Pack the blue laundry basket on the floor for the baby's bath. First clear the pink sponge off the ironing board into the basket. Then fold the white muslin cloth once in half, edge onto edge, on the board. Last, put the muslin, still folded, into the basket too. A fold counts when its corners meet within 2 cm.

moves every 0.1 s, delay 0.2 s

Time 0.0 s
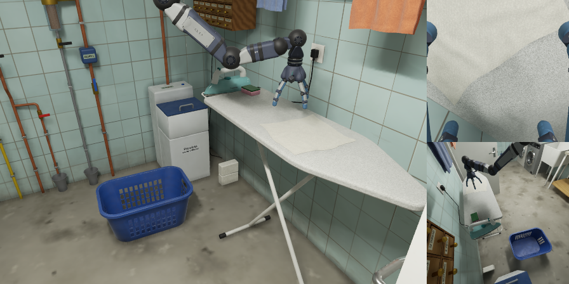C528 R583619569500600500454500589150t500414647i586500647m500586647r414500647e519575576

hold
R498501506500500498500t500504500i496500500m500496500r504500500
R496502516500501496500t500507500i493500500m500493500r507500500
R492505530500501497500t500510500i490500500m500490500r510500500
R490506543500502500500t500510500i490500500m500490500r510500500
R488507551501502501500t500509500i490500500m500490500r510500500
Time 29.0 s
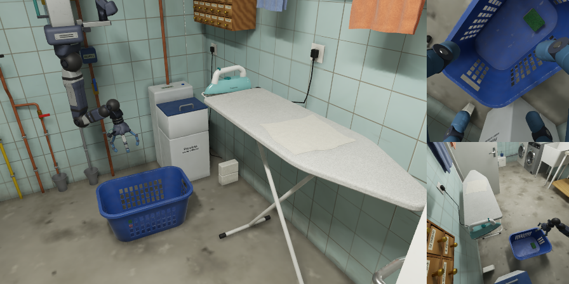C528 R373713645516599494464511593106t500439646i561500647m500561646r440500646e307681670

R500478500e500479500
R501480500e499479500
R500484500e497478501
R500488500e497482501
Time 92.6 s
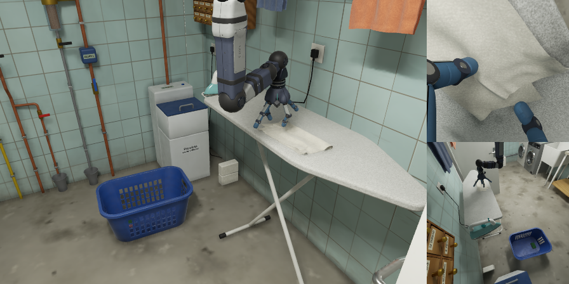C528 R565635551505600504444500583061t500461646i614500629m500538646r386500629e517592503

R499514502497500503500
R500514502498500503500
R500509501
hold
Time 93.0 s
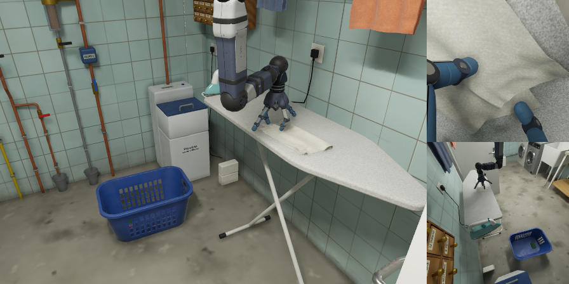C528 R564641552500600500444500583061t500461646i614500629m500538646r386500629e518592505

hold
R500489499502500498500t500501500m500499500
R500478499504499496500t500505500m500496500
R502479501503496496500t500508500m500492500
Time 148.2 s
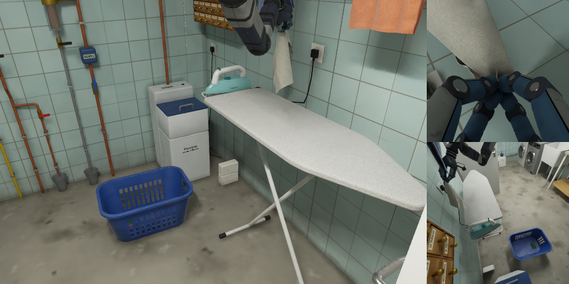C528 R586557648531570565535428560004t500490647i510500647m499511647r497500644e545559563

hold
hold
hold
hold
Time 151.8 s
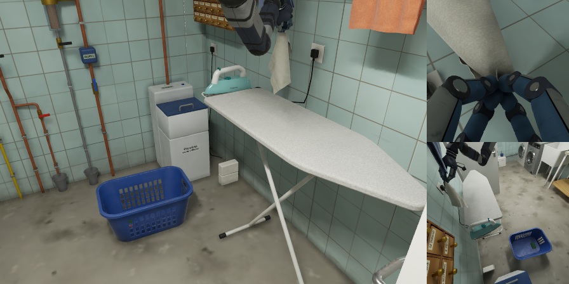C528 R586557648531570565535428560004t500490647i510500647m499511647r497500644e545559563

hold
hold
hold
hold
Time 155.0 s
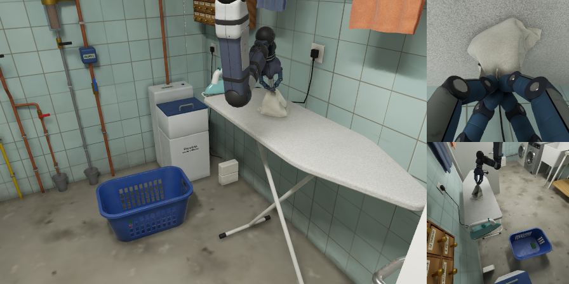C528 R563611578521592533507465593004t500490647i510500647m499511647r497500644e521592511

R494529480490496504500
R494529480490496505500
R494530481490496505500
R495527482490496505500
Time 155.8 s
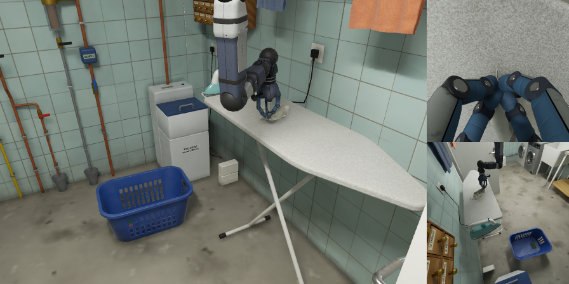C528 R558634561506600508500492600004t500491647i510500647m499511647r497500644e517592504

R496510486495498504500
R496509485496499503500
R495507486497499502500
R497504491
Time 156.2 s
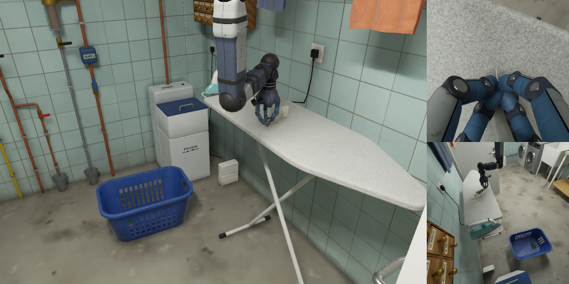C528 R556638556501600502497498600004t500491647i510500647m499511647r497500644e517592503

hold
R500500500
hold
hold
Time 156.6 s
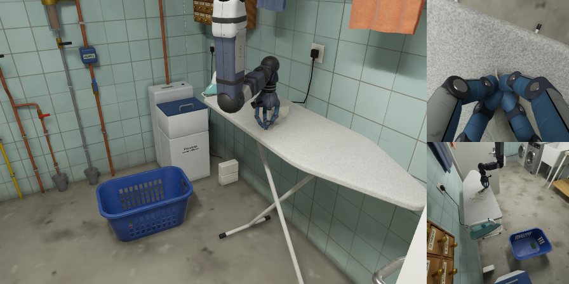C528 R555640553500600500496500600004t500491647i510500647m499511647r497500643e515592501

hold
hold
hold
hold
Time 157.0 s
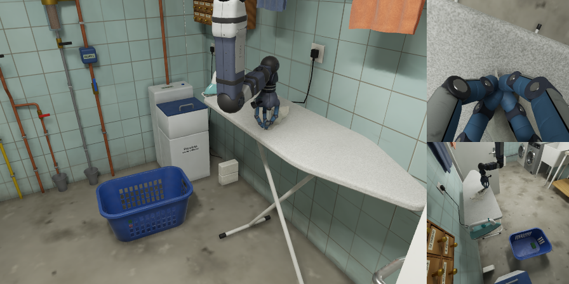C528 R555640553500600500496500600004t500491647i510500647m499511647r497500643e515592501

hold
hold
hold
hold
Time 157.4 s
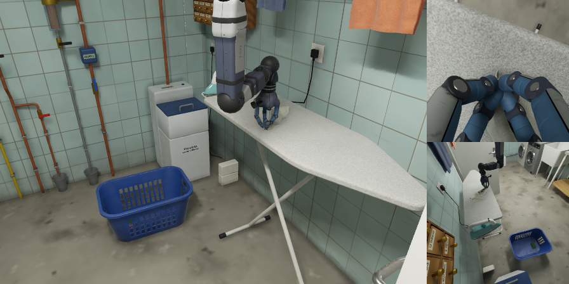C528 R555640553500600500496500600004t500491647i510500647m499511647r497500643e515592501

hold
hold
hold
hold
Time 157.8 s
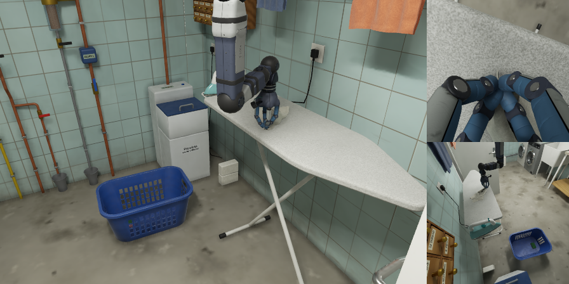C528 R555640553500600500496500600004t500491647i510500647m499511647r497500643e515592501

hold
hold
hold
hold
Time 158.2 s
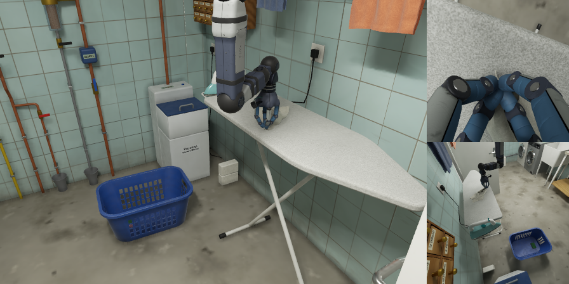C528 R555640553500600500496500600004t500491647i510501647m499511647r497500643e515592501

hold
hold
hold
hold
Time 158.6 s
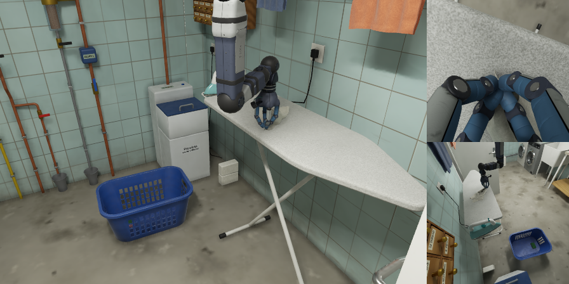C528 R555640553500600500496500600004t500491647i510501647m499511647r497500643e515592501

hold
hold
hold
hold
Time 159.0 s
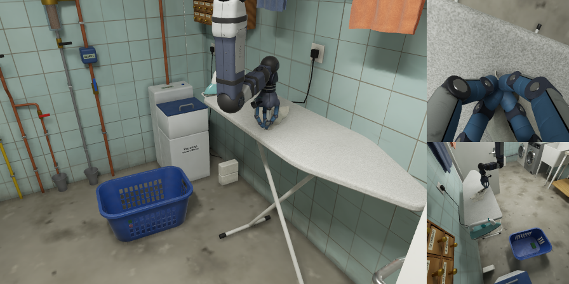C528 R555640553500600500496500600004t500491647i510501647m499511647r497500643e515592501

hold
hold
hold
hold
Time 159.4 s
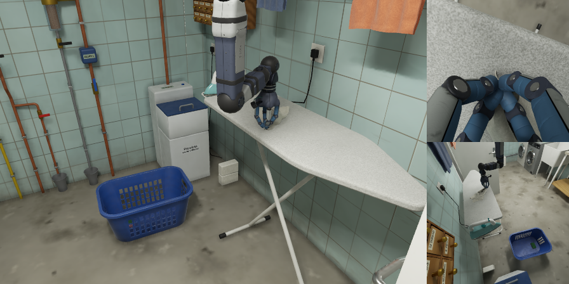C528 R555640553500600500496500600004t500491647i510501647m499511647r497500643e515592501

hold
hold
hold
hold
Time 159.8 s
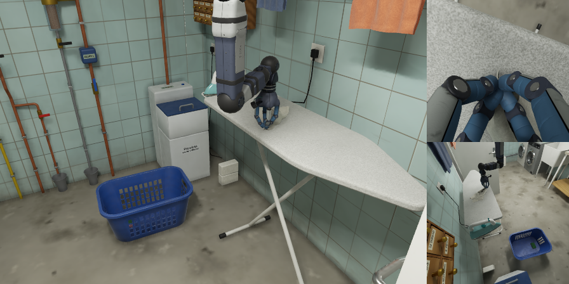C528 R555640553500600500496500600004t500491647i510501647m499511647r497500643e515592501

hold
hold
R500504499
R499507498
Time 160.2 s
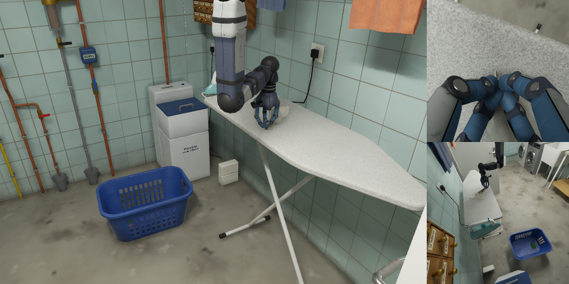C528 R555640553500600500496500600004t500491647i511501647m499511647r497500643e515592501

R499506497
hold
hold
hold
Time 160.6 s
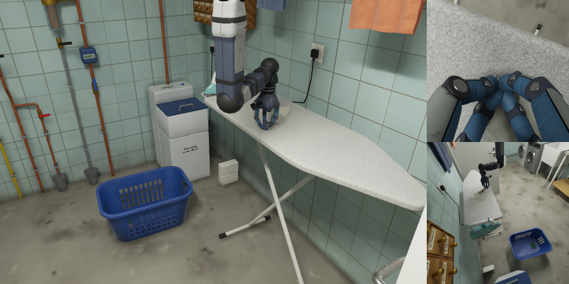C528 R555641552500600500496500600004t500491647i511501647m499511647r497500643e515592501

hold
hold
Rm501481488
Rt500507495i488499492m501489493r503500497
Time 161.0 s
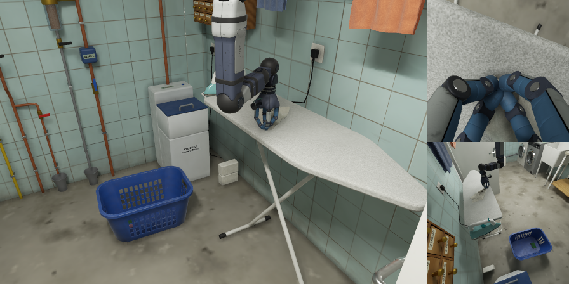C528 R555641552500600500496500600004t500491647i511501648m499511647r497500643e515592500

Rt500493499i504499497m501505498r487500502
Rt500483500i516499499m501516500r476500504
Rt500481501i518499500m501518501r474500505
Ri515500501r480500502
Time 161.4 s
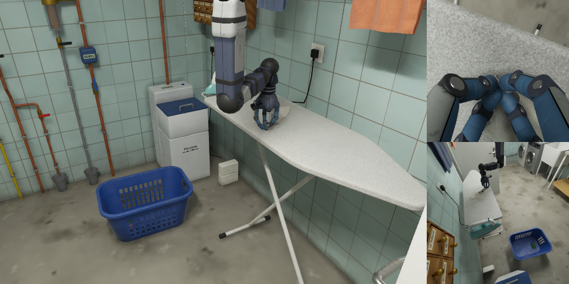C528 R555642552500600500496500600015t500484646i515500645m500515645r488500644e514592500

Rt500496500i506500501m500506501r487500501
Rr490500501
hold
Rr496500501
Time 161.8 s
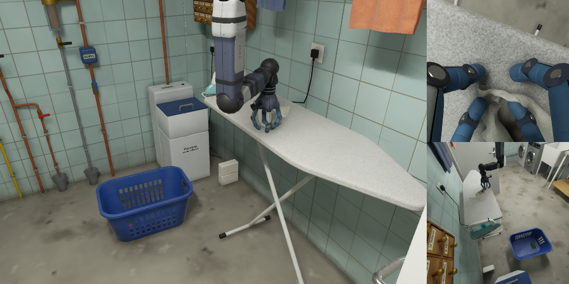C528 R555642552500600500496500600040t500471647i528500647m500528647r470500646e514592500

Rr498500501
Rr499500501
Rr500500501
R500499500501500499500t500498500i502500500m500502500r498500501
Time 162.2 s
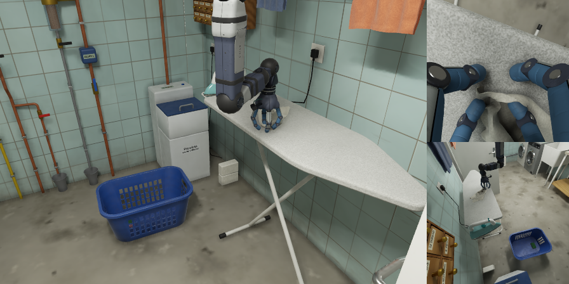C528 R555642552500600500496500600040t500472647i528500647m500528647r468500646e514592500

R500490500503500498500t500494500i506500500m500506500r494500501
R500481500505500496500t500491500i509500500m500509500r492500500
R500476502507500494500t500490500i511500500m500511500r492500500
R500476504508499494500t500489500i511500500m500512500r492500500
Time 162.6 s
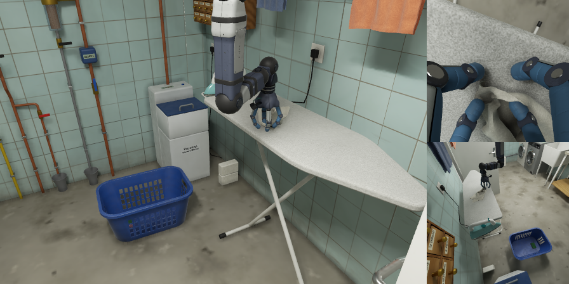C528 R555639552502600503496497600047t500468647i531500647m500531647r465500647e514592499

R501478508507498495500t500489500i511500500m500512500r491500500
R502480513506497496500t500489500i512500500m500512500r490500500
R503483517505496496500t500489500i512500500m500512500r489500500
R504486519504495497500t500489500i512500500m500512500r488500500
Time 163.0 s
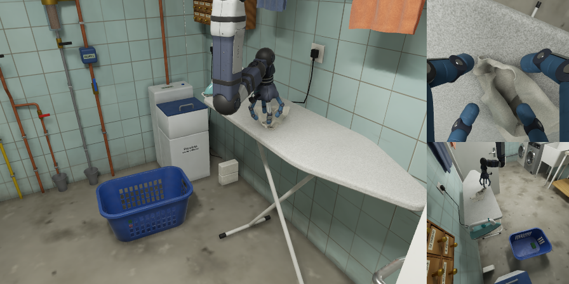C528 R555628556511598514493487599078t500453647i546500647m500546647r454500647e512592497

R504487520504494497500t500489500i512500500m500512500r488500500
R504488520504493497500t500489499i512500499m500511499r488500499
R504488521503493497500t500489499i512500499m500511499r488500499
R504487521503494497500t500489500i512500500m500512500r488500500
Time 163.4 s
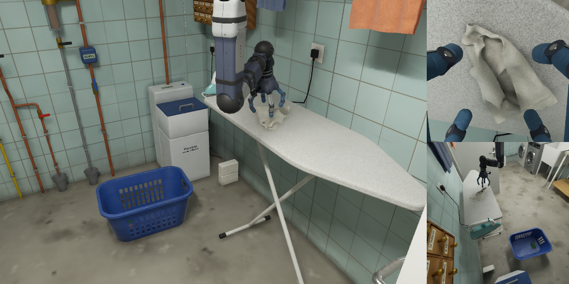C528 R557622564514597521484481597106t500439647i560500647m500561647r440500647e515592501

R504487521503494497500t500489500i512500500m500512500r488500500
R504488520502494498500t500489500i511500500m500512500r489500500
R504488521501494498500t500490501i511500500m500511500r489500500
R504488519501494498500t500489500i511500500m500511500r489500500
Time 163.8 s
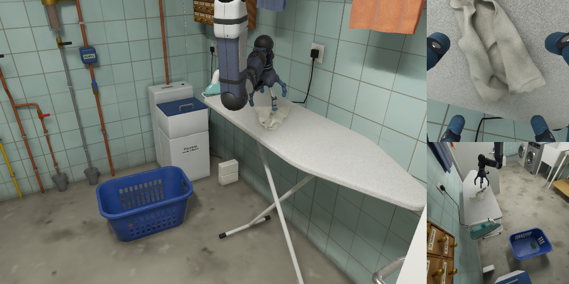C528 R559617573516595526474479594134t500425647i575500647m500575647r425500647e519592508

R502493512t500493500
R500498504
hold
hold
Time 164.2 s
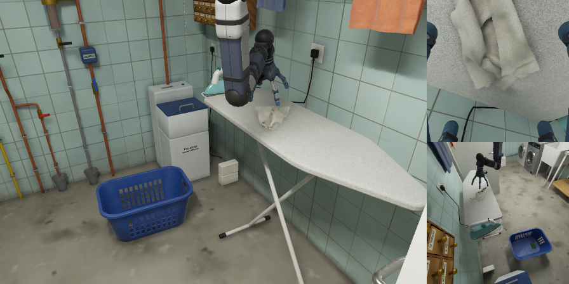C528 R560614579516595527469479593150t500414647i586500647m500586647r414500647e522591513

hold
Ri505500498r495500498
Ri514500493r487500494
Ri519500490r482500490
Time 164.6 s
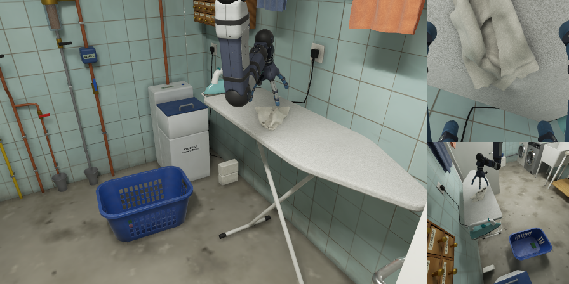C528 R560613579516595528469478593150t500414647i587500646m500586647r413500647e522591513

Ri515500491r479500486
Ri513500491r484500488
Ri509500493r489500491
Ri508500493
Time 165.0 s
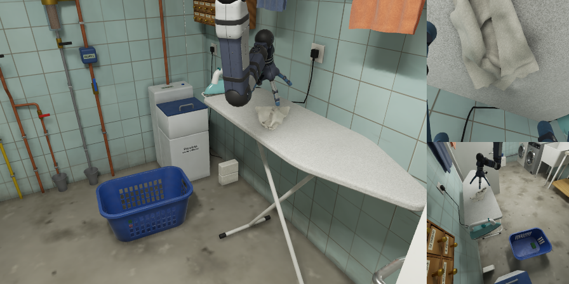C528 R560613579516595528469478593150t500414647i606500636m500586647r391500634e522591513

hold
R501500501500499500500t500502500i503500497m500498500
R501502503499495499500t500505500m500495500
R501503506498492498500t500508500m500492500
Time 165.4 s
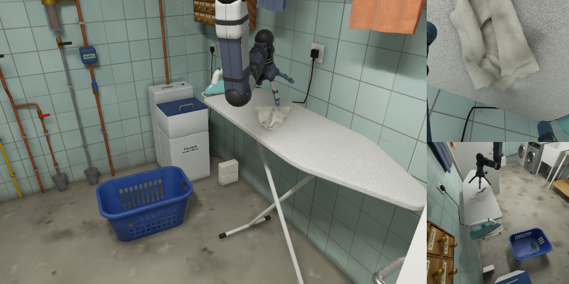C528 R560614579516595528468478592150t500415647i614500630m500585647r386500629e522591513

R501504508498490498500t500510500m500490500
R502504508498489498500t500510500m500490500
R501504508497489498500t500508499m500490499
R501504508497490497500t500506499m500490499
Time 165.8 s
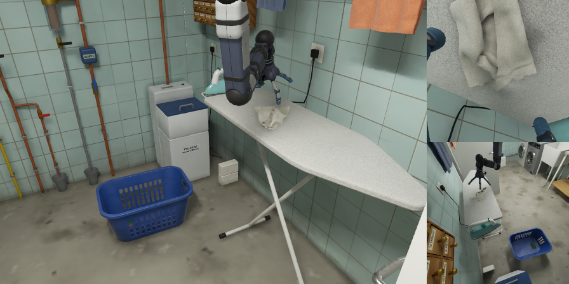C528 R560615581515595527457482589135t500424647i614500629m500575647r386500629e523591515

R501504508498490497500t500505500m500490500
R501505507498490498500t500506500m500490500
R502504508498490498500t500507500m500489500
R502504508498489498500t500508500m500488500
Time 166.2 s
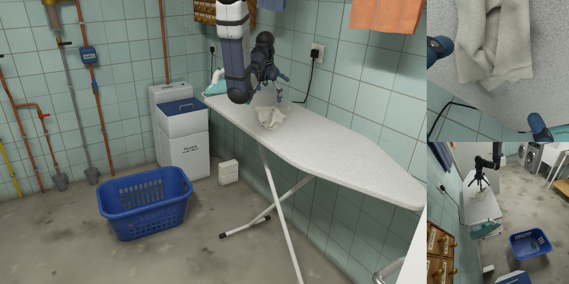C528 R561617585514596525442487580112t500434647i614500629m500562647r386500629e524590518

R501504508497489499500t500508500m500488500
R501504508497490499500t500508500m500488500
R501504508497490499500t500507500m500488500
R501504507496489499500t500507500m500488500
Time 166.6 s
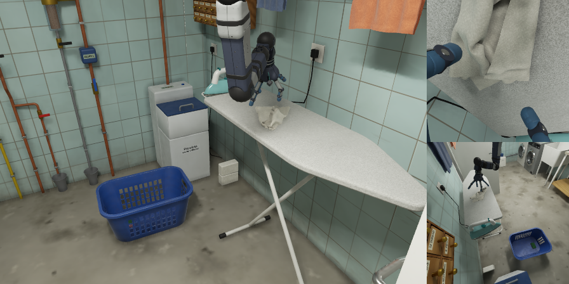C528 R562619588513596524430492571087t500444646i614500629m500548647r386500629e526589521

R502504508496489499500t500508500m500488500
R502504508497490499500t500510500m500488500
R501504508497490499500t500511500m500488500
R501504508496490499500t500511500m500489500
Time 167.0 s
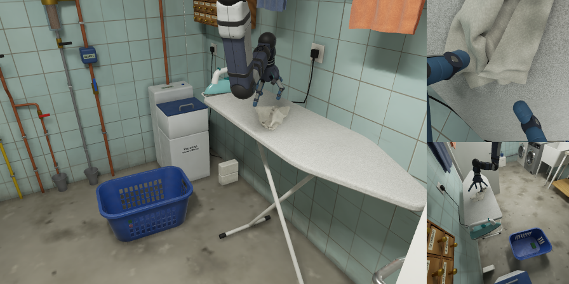C528 R562621591511597520420496560067t500452647i614500629m500535647r386500629e527588524

R502504508496489500500t500511500m500495500
R501504508496489500500t500511500m500496500
R501504508496489500500t500511500
R501504508496489500500t500503500m500497499
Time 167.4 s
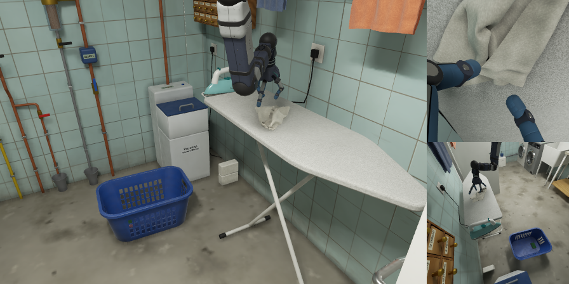C528 R563623595508598516411500545040t500468647i614500629m500525647r386500629e530586530

R502504508495490501500t500503498i498500502m500492497r501500502
R502503508494490502500t500501500i501500500m500499500r499500500
R502503508494489502500t500504501
R501504508494489502500t500503501m500503501
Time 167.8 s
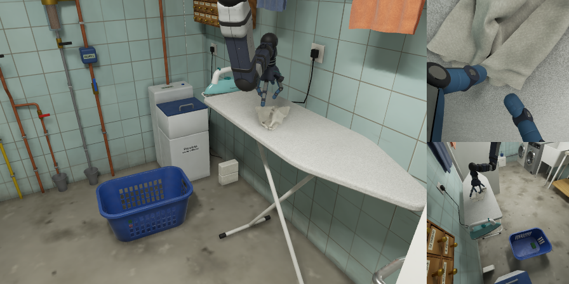C528 R563624598505599509405501531029t500474646i614500630m500519645r386500629e532584535

R501504508495489501500t500501499m500498499
R502504508497489501500t500501500m500501500
R501505508497489501500t500501500
R501504508497490501500
